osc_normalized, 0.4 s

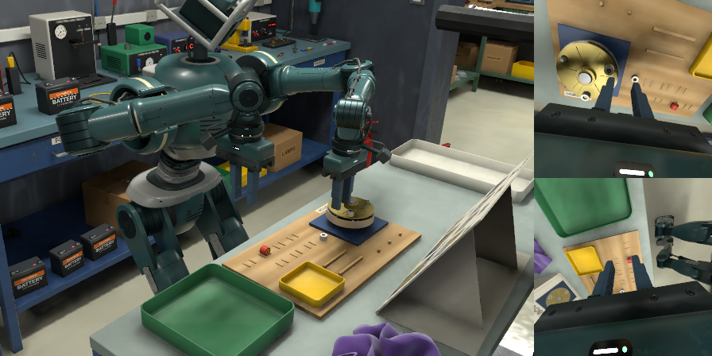R 425 -263 1069, 0 0 -100, -100 0 0, 30. L 497 -11 988, 0 -1 -100, 0 -100 1, 29. Base. Camera 1088 -1006 1575, -57 70 -42, 76 65 4

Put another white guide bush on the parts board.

[0.000, 0.000, 0.000, 0.000, 0.000, 0.000, 0.46, 0.063, 0.130, -0.072, 0.000, 0.000, 0.000, 0.48, 0.000, 0.000, 0.000]
